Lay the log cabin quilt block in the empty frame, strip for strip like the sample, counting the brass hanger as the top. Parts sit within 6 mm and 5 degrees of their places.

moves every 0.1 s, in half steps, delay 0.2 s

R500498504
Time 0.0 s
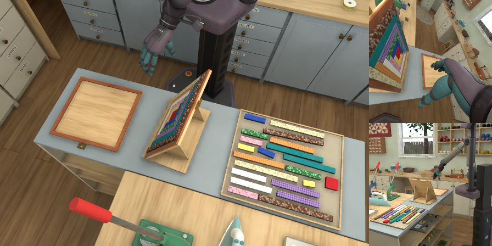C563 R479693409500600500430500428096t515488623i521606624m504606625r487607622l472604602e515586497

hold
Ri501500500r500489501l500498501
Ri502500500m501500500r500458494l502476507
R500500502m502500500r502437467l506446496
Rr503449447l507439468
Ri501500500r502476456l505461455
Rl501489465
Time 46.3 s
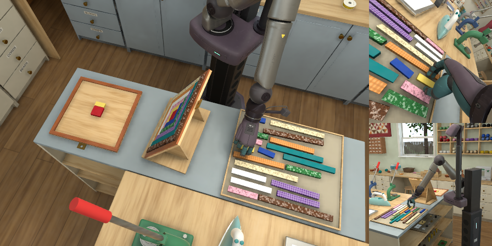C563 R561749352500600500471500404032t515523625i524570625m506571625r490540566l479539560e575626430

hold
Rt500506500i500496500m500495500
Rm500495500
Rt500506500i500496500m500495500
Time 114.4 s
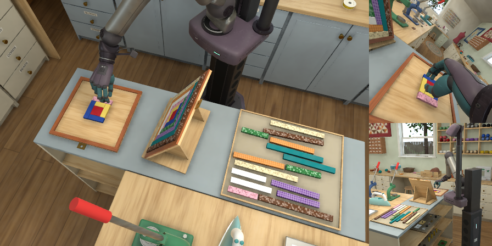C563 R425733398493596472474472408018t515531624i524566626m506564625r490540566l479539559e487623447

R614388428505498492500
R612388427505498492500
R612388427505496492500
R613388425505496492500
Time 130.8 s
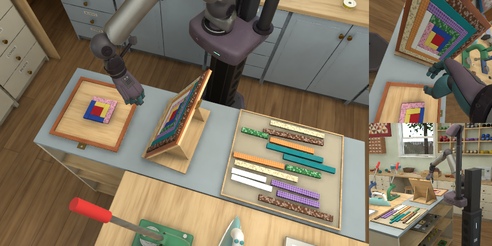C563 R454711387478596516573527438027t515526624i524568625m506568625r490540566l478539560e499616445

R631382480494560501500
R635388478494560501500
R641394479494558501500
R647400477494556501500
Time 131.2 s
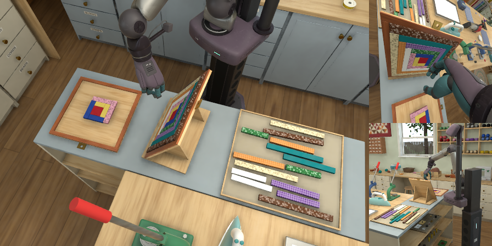C563 R475691384482596520548526416027t515526624i524568625m506568625r490540566l478539560e518604457

R653412476492554499500
R662428473492552499500
R666450473490548497500
R672478472488546497500
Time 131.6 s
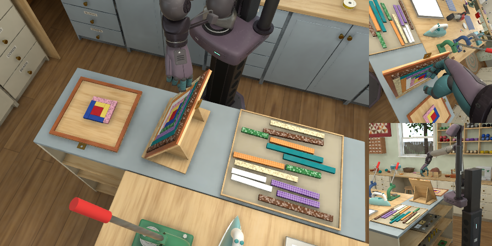C563 R500676379488597521519523405027t515526624i524568625m506568625r490540566l478539560e532600471

R668512474486542497500
R664546475486538497500
R651578478486532497500
R637606482484528496500
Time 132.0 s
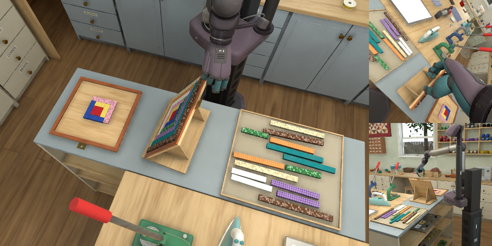C563 R528673374494598518495517402027t515526624i524568625m506568625r490540566l478539560e536600479

R620626487484524496500
R606640489484520496500
R593650492484516496500
R585658495486514497500
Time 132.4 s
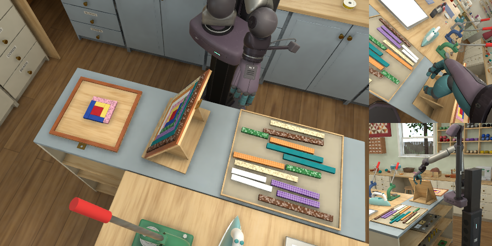C563 R550690370497599510479510403027t515526624i524568625m506568625r490540566l478539560e535600473

R575662498488512497500
R566662499490510497500
R556652500490506497500e596552394
R544636503492504499500
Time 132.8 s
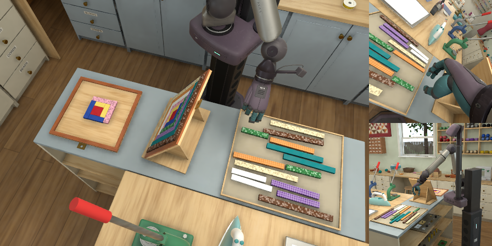C563 R564716369499600504472503404027t515526624i524568625m506568625r490540566l478539560e540603456

R534610502
R522582502
R514554499498502500500
R506528501
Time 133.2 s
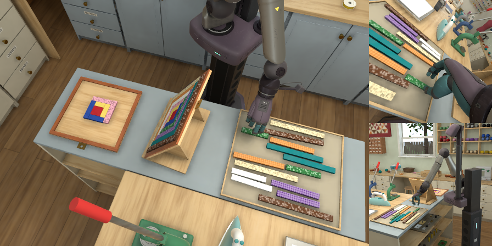C563 R572738368499600501470500405027t515526624i524568625m506568625r490540566l478539560e555611440

hold
R500502502
hold
hold
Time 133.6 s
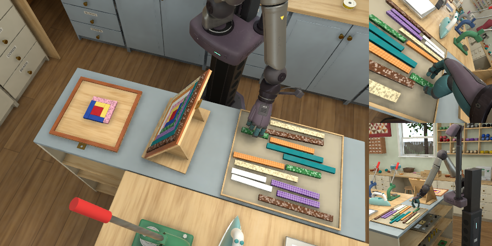C563 R573744368500600500469500405027t515526624i524568625m506568625r490540566l478539560e560615435

R498514502
R496528502
R496534502
R498530502
R498522502
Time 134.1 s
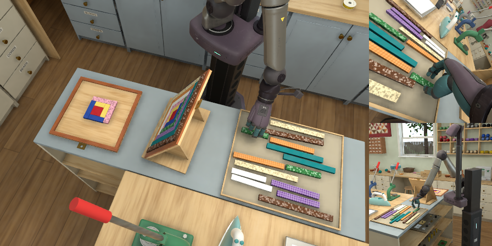C563 R573746368500600500469500405027t515526624i524568625m506568625r490540566l478539560e561616434

R500516502
hold
hold
hold
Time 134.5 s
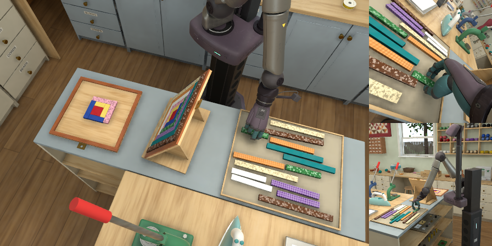C563 R573750368500600500469500405027t515526624i524568625m506568625r490540566l478539560e563619431

hold
Rt500505500i500495500m500495500
hold
Rt500505500i500494500m500495500
Rt500504500i500494500m500495500
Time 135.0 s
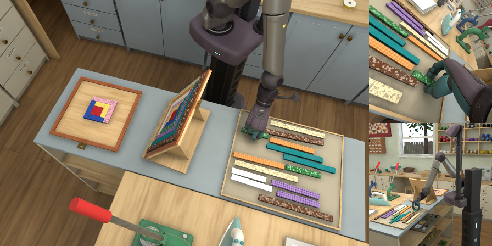C563 R573751368500600500469500405023t515528624i524566626m506566625r490540566l478539560e563620431

Rt500501500i500498500m500499500
Rt500506498i499497499m500498499r500500499l501501499
Rt501511497i499496498m500497498r500500497l501500497
Rt501512496i499495498m500496498
Rt501512497i499493498m500494498r500500497l501500497
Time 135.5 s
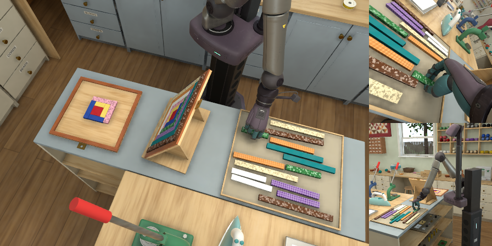C563 R573751368500600500469500405019t515529625i524563626m506563626r490540566l479539560e563619431

Rr500500497l501500497
Rr500500497
Rr500500497l500500498
Ri499494498r500500497l500500498
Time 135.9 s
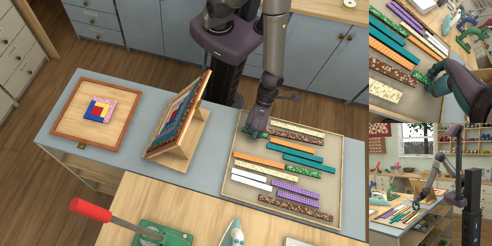C563 R573751368500600500469500405017t515531624i524563626m507563625r490540562l479539556e563620431

hold
Rr500501498l500501498
hold
hold
R498500504r499501499l500501499
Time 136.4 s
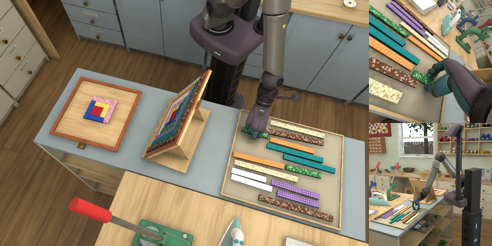C563 R573751368500600500469500405017t515530624i524562625m507563625r491540558l479540552e563620431

hold
hold
Rr500501499l500501499
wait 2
R498492502
R498482502
R498464502
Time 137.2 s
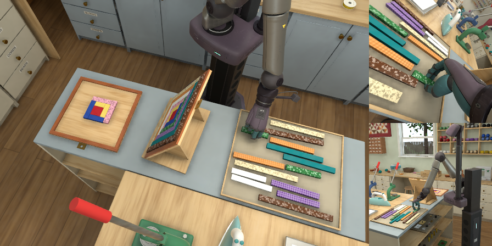C563 R573751368500600500469500405017t515530624i524562625m507563625r490542556l478542551e563619431

R500448502
R500438502
R500440502
R500456502
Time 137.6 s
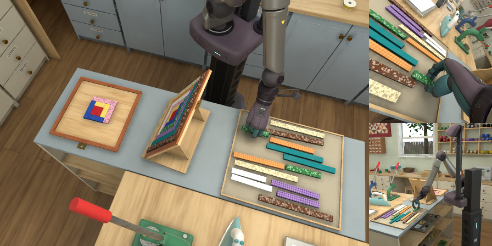C563 R572746368500600500469500405017t515530624i524562625m507562625r490542556l478542551e561617434

hold
hold
hold
hold
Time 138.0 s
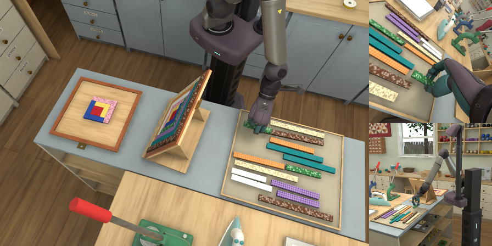C563 R572738368500600500469500405017t515530624i524562625m507562625r490542556l478542551e557612439

R490478503
R481452504500500498500
R467418507
R457390507502500498500
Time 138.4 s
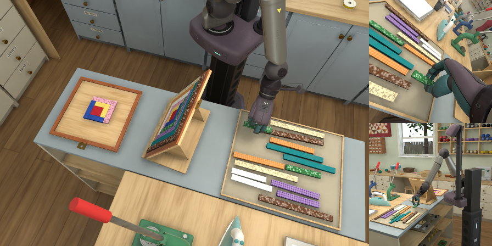C563 R572737368500600500469500405017t515530624i524562625m507562625r490542556l478542551e556612439

R443368508504500498500
R433352509
R424346512506498499500
R418346513506498499500
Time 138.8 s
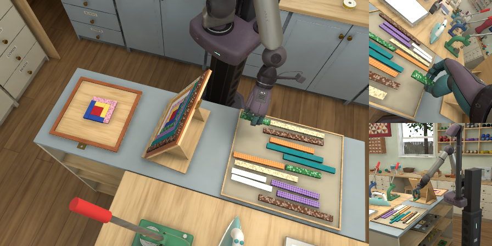C563 R565719369501600501469501405017t515530624i524562625m507562625r490542556l478542551e546605451

R410350513506498499500
R402356514506498499500
R392364515508498499500
R380374515508498497500
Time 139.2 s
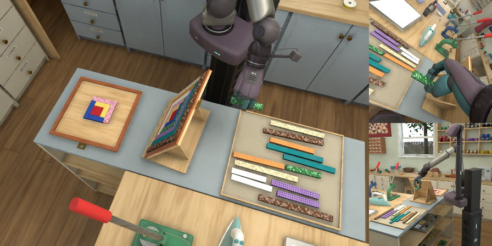C563 R551694371502600504469504405017t515530624i524562625m507562625r490542556l478542551e537600470

R366392516508498497500
R351412516508496497500
R339442517508496499500
R329470516508498499500
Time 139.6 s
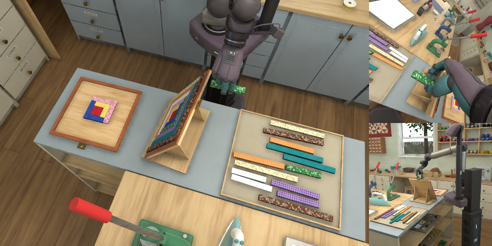C563 R531674373503600508469509405017t515530624i524562625m507562625r490542556l478542551e536600482

R327502516508498499500
R328528514508498499500
R334552512508498499500
R338568511506500499500
